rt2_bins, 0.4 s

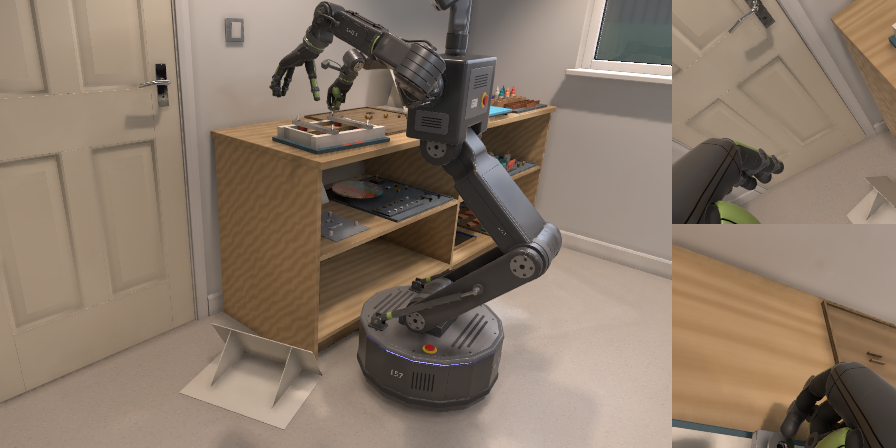R 542 -127 911, 1 14 -99, 82 -56 -7, 6, tips 18 31 107, 18 60 109, 7 45 65, -10 42 58, -22 41 52. L 283 433 1057, 0 0 -100, -100 0 0, 96, tips 15 12 123, 21 -106 124, 4 -106 125, -13 -107 122, -28 -104 102. Base. Camera -586 1580 1254, 50 -78 -37, -83 -55 3

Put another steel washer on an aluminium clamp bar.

0 128 128 124 129 127 128 255 128 128 128 128 128 128 128 128 128 128 128 128 128 128 128 128 128 128 128 128 128 0 128 128 128 128 128 128 128 128 128 128 128 128 128 128 128 128 128 128
